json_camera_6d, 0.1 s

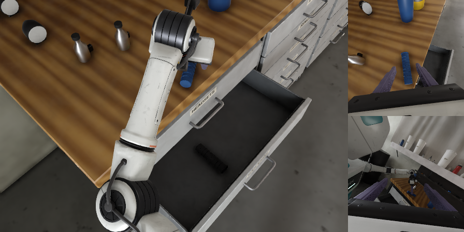R 465 -33 365, -97 -9 21, 12 -98 17, 128. L 38 -138 771, 14 2 99, 98 16 -15, 70. Camera 949, -6 -53 -84
{"right": {"position": [0.465, -0.033, 0.365], "rotation": [-0.191, -0.194, -0.962, 0.123, -0.977, 0.173], "gripper": 0.128}, "left": {"position": [0.038, -0.138, 0.771], "rotation": [0.167, -0.986, 0.001, 0.975, 0.165, -0.146], "gripper": 0.070}}

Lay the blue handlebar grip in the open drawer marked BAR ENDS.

{"right": {"position": [0.466, -0.032, 0.364], "rotation": [-0.191, -0.194, -0.962, 0.123, -0.977, 0.172], "gripper": 0.128}, "left": {"position": [0.040, -0.132, 0.791], "rotation": [0.166, -0.986, -0.001, 0.976, 0.164, -0.146], "gripper": 0.070}}
